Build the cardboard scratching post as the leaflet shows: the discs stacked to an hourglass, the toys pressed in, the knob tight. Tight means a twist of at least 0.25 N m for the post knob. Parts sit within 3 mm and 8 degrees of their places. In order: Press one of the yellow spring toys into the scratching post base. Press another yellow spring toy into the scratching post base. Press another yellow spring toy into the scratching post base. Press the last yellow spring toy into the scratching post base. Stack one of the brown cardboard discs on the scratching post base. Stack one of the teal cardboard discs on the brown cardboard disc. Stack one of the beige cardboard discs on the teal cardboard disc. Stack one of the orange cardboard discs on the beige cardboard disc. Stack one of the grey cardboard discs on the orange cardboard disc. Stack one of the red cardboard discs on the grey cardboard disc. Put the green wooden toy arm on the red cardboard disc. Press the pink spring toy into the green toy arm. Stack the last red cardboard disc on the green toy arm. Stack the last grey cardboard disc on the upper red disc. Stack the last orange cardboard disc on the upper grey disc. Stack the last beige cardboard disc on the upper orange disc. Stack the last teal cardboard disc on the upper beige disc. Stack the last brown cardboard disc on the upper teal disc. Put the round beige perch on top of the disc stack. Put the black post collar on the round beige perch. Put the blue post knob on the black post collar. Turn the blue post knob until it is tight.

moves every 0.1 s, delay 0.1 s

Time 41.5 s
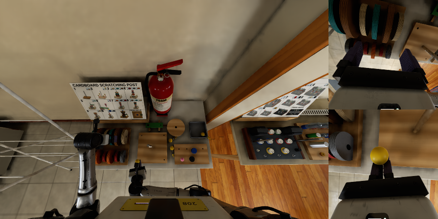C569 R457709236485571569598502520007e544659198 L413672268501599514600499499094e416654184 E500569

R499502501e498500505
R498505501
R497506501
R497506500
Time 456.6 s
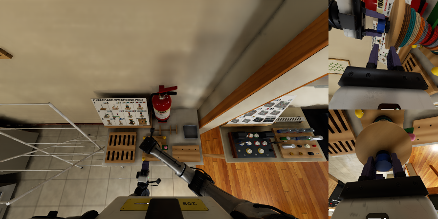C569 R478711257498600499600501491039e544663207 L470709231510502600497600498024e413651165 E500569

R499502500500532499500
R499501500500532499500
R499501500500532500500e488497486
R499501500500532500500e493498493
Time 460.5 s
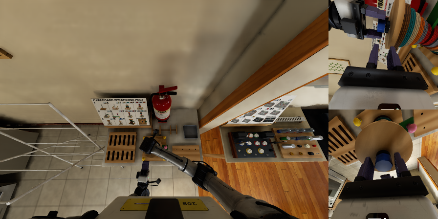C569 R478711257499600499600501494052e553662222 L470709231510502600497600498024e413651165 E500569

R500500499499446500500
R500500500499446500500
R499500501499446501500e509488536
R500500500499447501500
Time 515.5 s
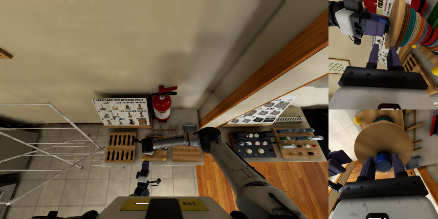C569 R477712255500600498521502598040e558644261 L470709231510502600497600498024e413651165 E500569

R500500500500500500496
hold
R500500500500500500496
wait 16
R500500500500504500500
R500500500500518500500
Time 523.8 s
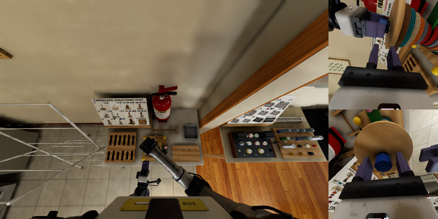C569 R480712255499600502479502402060e542663204 L470709230510502600497600498024e413651165 E500569

Re521502530
Re522500534
R500500500e520497536
Re518495536
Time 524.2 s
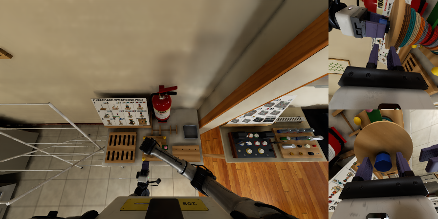C569 R480712255500600502479502402060e551663217 L470709230510502600497600498024e413651165 E500569

Re515494535
hold
Re504498509
hold
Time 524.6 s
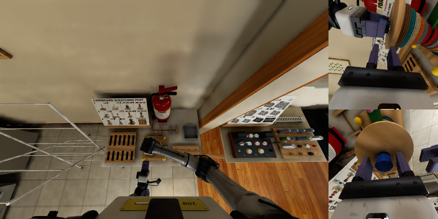C569 R480712255500600502479502402060e555661227 L470709231510502600497600498024e413651165 E500569

hold
hold
R500500500500497500500
R500500500500486500500
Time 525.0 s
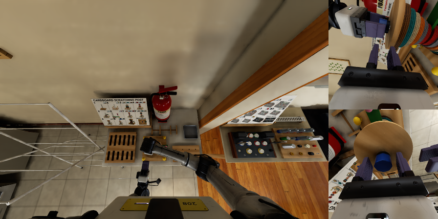C569 R480712255500600502480502402060e555661227 L470709231510502600497600498024e413651165 E500569

R500500501500475500500
R500500501500469500500
R501500500500469500500
R501500500500469500500
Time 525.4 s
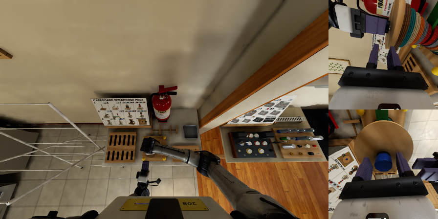C569 R480712256499600502521502402060e557659234 L470709231510502600497600498024e413651165 E500569

R500500500500469500500
R499500500499469500500
R500500500499469500500
R500500500500469501500
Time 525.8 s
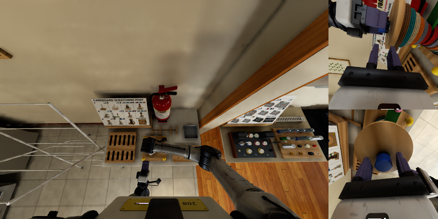C569 R479712256498600501563502423060e559656241 L470709231510502600497600498024e413651165 E500569

R500500500500469501500
R500500500500469500500
R499500500500469500500
R500500500500469500500
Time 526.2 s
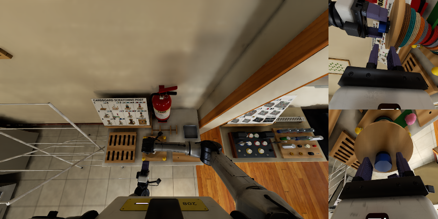C569 R479712257497600500591502459060e560653248 L470709231510502600497600498024e413651165 E500569

R500500499500470500500
R500500500499469500500
R499499500499469500500
R500499501500469500500
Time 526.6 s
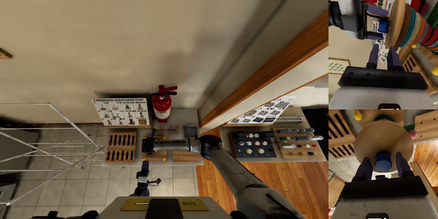C569 R478712257498600498600502505060e559649254 L470709231510502600497600498024e413651165 E500569

R500500500500469500500
R500500500500469500500
R500500500500470500500
R500500500500469500500
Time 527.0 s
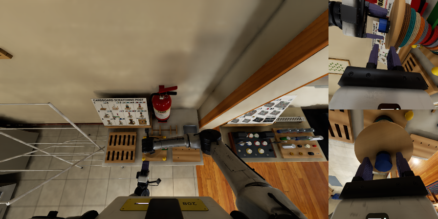C569 R477712256499600498587502549060e558645260 L470709231510502600497600498024e413651165 E500569

R500500500500469500500
R500500501500469500500
R500500500499469500500
R500500500499469500500
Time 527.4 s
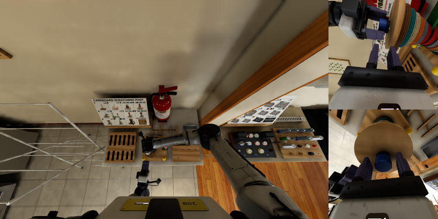C569 R477712256500600497556502583060e556640265 L470709231510502600497600498024e413651165 E500569

R500500500500470500500
R500500500500472500500
R500499499500483500500
R500499500
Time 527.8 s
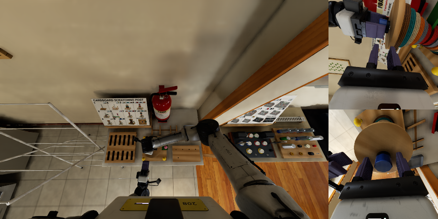C569 R477712255501600497521502598060e554636269 L470709231510502600497600498024e413651165 E500569

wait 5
R500500500500500500496
hold
hold
hold
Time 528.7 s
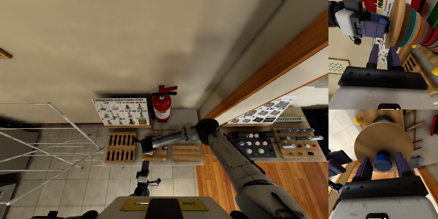C569 R477712255501600497521502598057e554636269 L470709231510502600497600498024e413651165 E500569

R500500500500500500496
hold
R500500500500500500496
hold
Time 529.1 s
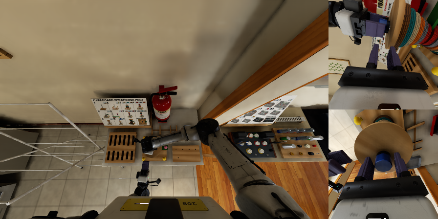C569 R477712255501600497521502598048e554636269 L470709231510502600497600498024e413651165 E500569

R500500500500500500496
hold
R500500500500500500496
hold
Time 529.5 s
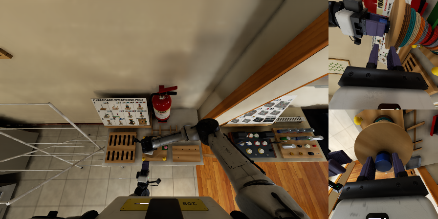C569 R477712255501600497521502598040e554636269 L470709231510502600497600498024e413651165 E500569

R500500500500500500496
hold
R500500500500500500496
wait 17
R500500500500504500500
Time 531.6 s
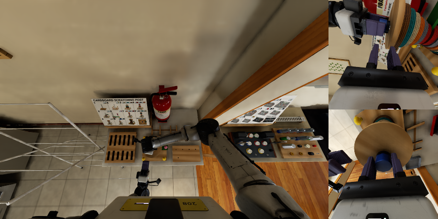C569 R477712255501600497521503598039e554636269 L470709231510502600497600498024e413651165 E500569

R500500500500518500500
R500500500500532500500
R500500500500539500500
R500500500500540500500
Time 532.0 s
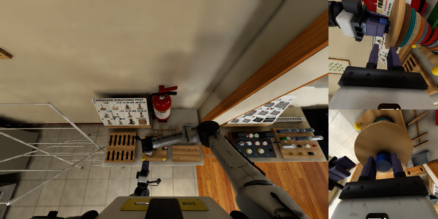C569 R477712256500600497551503586039e557641264 L470709231510502600497600498024e413651165 E500569

R500500500500541500500
R500500500500540500500
R500500501500540500500
R500500501500540500500
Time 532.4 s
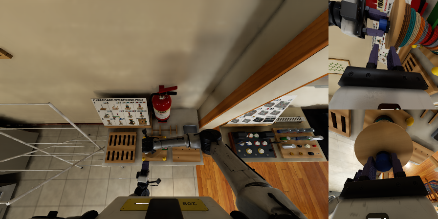C569 R478712256498600498591503542039e559648255 L470709231510502600497600498024e413651165 E500569

R501500501500540500500
R501500501500540500500
R501500501500540500500
R500500501500540500500
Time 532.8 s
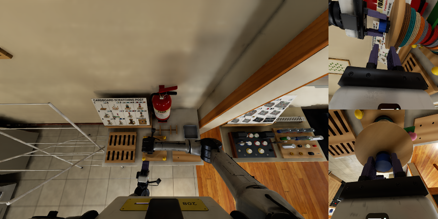C569 R478712257497600499599502483039e560654245 L470709230510502600497600498024e413651165 E500569

R500500501500540500500
R500500501500540500500
R501500501500540500500
R501500501500540499500
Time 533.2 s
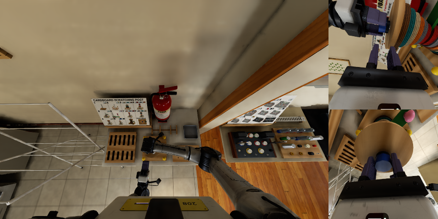C569 R479712257497600501572502430039e558659233 L470709230510502600497600498024e413651165 E500569

R500500501500540499500
R500500500500540500500
R500500500500540500500
R500500500500540500500
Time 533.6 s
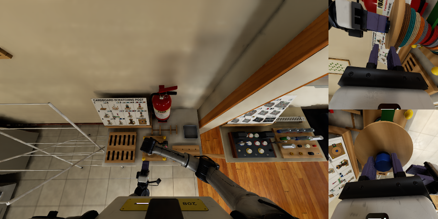C569 R480712256499600502520502402039e553662221 L470709231510502600497600498024e413651165 E500569

R500500500500536500500
R501500500500521500500
R501500500500507500500
hold
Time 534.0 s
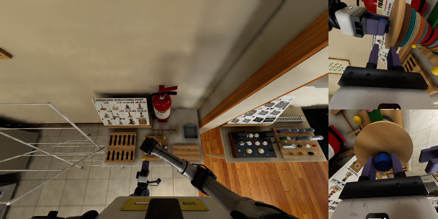C569 R480712255499600502479502402039e549663214 L470709231510502600497600498024e413651165 E500569

hold
R501500500500500500521
hold
hold
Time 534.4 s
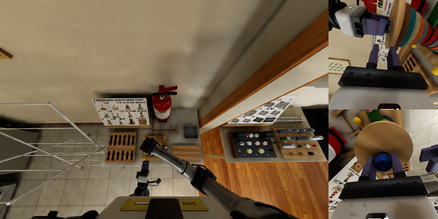C569 R480712255500600502478502403044e549663214 L470709231510502600497600498024e413651165 E500569

R500500500
hold
hold
hold
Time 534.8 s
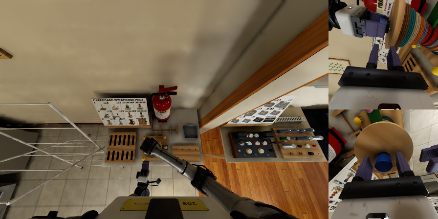C569 R480712255499600502478502402060e549663214 L470709231510502600497600498024e413651165 E500569

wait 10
R500500500500497500500
R500500500500486500500
R500500500500475500500
R500500500500470500500
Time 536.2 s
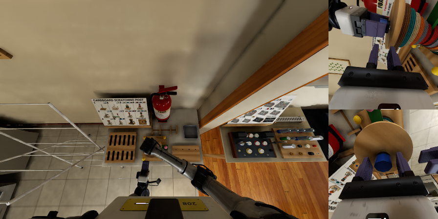C569 R480712255499600502492502400060e551663217 L470709231510502600497600498024e413651165 E500569

R500500500500468500500
R499500500500468500500
R499500501500469500500
R500500500499470500500
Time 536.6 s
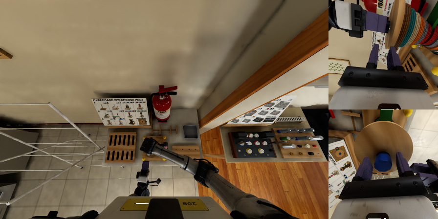C569 R479712256498600502543503410060e554662224 L470709231510502600497600498024e413651165 E500569

R500500500499469501500
R500500500500469501500
R500500500500469500500
R500500500500469500500
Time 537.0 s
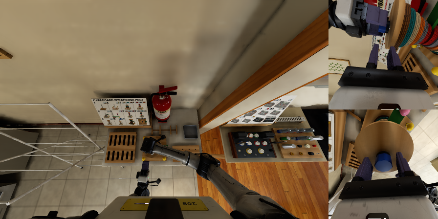C569 R479712256497600501575503434060e557660232 L470709231510502600497600498024e413651165 E500569

R500500500500469500500
R500500500500470500500
R500500500499469500500
R500500500499469500500
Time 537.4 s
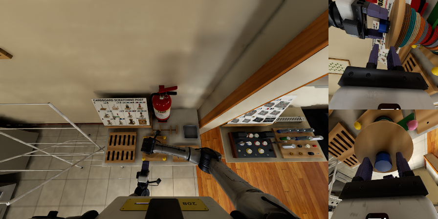C569 R478712257497600500597503475060e559657239 L470709231510502600497600498024e413651165 E500569

R500500500500469500500
R500500500500469500500
R500500500500470500500
R500500500500470500500
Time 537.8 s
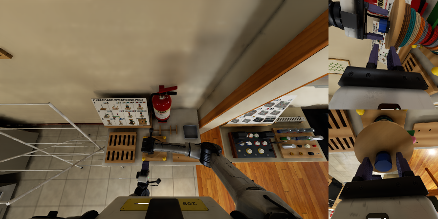C569 R478712256498600498598502521060e559653246 L470709231510502600497600498024e413651165 E500569

R500500500500469500500
R500499500499469500500
R500499500499469500500
R500500500500469501500
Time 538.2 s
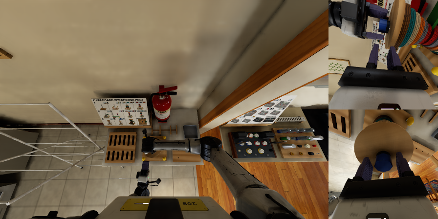C569 R477712256499600497578503563060e559650253 L470709231510502600497600498024e413651165 E500569

R500500500500469501500
R501500500500469500500
R500500500500469500500
R500500500500472500500
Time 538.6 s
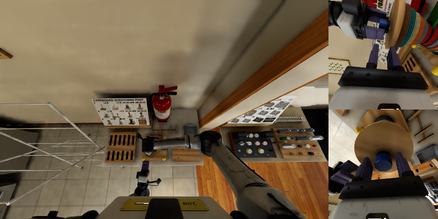C569 R477712255500600497541503591060e558645259 L470709231510502600497600498024e413651165 E500569

R500500500500483500500
hold
R499500500
hold
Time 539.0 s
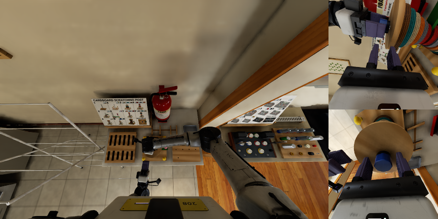C569 R477712255500600497521503598060e558644261 L470709231510502600497600498024e413651165 E500569

hold
hold
hold
R500500500500500500496
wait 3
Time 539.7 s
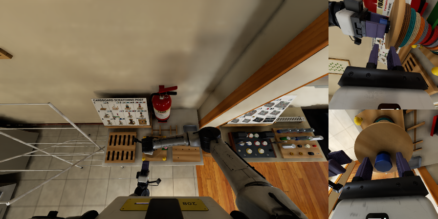C569 R477712255500600497521503598058e558644261 L470709231510502600497600498024e413651165 E500569

R500500500500500500496
R500500500500500500496
R500500500500500500496
R500500500500500500496
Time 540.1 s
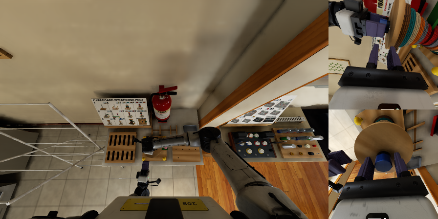C569 R477712255500600497521503598050e558644261 L470709231510502600497600498024e413651165 E500569

R500500500500500500496
R500500500500500500496
R500499500500500500496
R500499500500500500496
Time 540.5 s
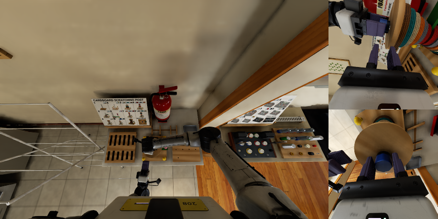C569 R477712255500600497521503598042e558644261 L470709231510502600497600498024e413651165 E500569

R500500500500500500496
R500500500500500500496
hold
R500500500500500500496
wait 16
R500500500500504500500
R500500500500518500500
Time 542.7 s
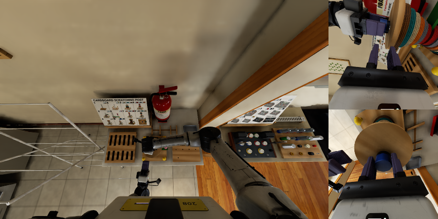C569 R477712255500600497522503598039e558644261 L470709231510502600497600498024e413651165 E500569

R500500500500533500500
R500500500500540500500
R500500500500540500500
R500500500500540500500
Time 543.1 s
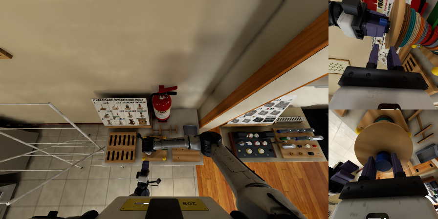C569 R477712256499600497564503577039e559650253 L470709231510502600497600498024e413651165 E500569

R500500501499540500500
R500500501499540500500
R500500501500540500500
R500500501500540500500
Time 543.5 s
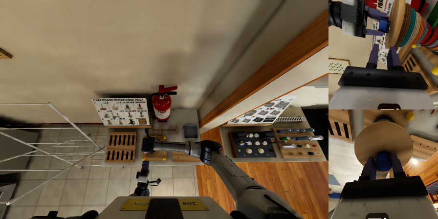C569 R478712257498600498596503527039e559656242 L470709230510502600497600498024e413651165 E500569

R500500501500540500500
R500500501500540500500
R500500501500540500500
R500500501500540500500
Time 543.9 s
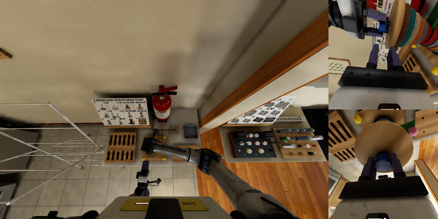C569 R479712257497600499595503468039e557660231 L470709230510502600497600498024e413651165 E500569

R500500501500540500500
R500500501500540499500
R500500501500540499500
R500500501500540500500
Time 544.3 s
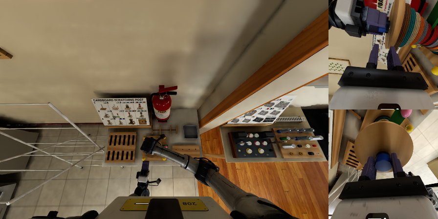C569 R479712256498600501560502420039e552663219 L470709230510502600497600498024e413651165 E500569

R500500501500540500500
R500500500500540500500
R500500501500492500500
R500500501
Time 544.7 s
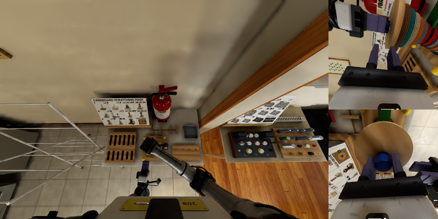C569 R480712256499600502513502401040e548663211 L470709230510502600497600498024e413651165 E500569

hold
hold
hold
R500500501500500500521
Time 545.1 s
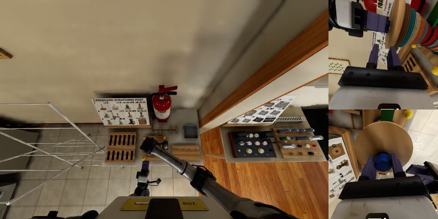C569 R480712256498600501534502406039e549663213 L470709230510502600497600498024e413651165 E500569

hold
hold
R500500500
hold
hold
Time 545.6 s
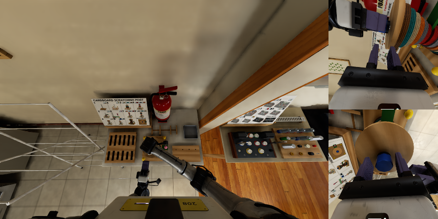C569 R480712256498600501533502406060e549663213 L470709231510502600497600498024e413651165 E500569

hold
hold
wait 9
R500500500500497500500
R500500500500486500500
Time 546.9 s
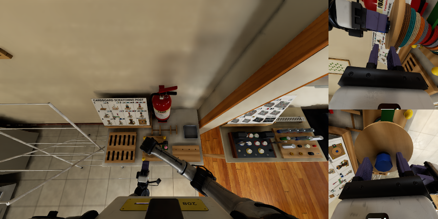C569 R480712256498600501534502406060e549663213 L470709231510502600497600498024e413651165 E500569

R500500500500475500500
R500500500500470500500
R500500500500469500500
R500500500500468500500
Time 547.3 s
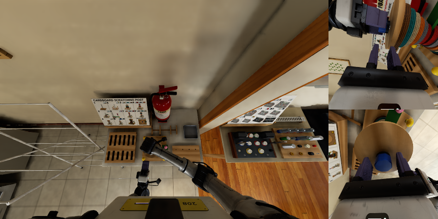C569 R479712256498600501565502424060e552662220 L470709231510502600497600498024e413651165 E500569

R499500500500469500500
R500500500499469500500
R500500500499469501500
R500500500500472501500
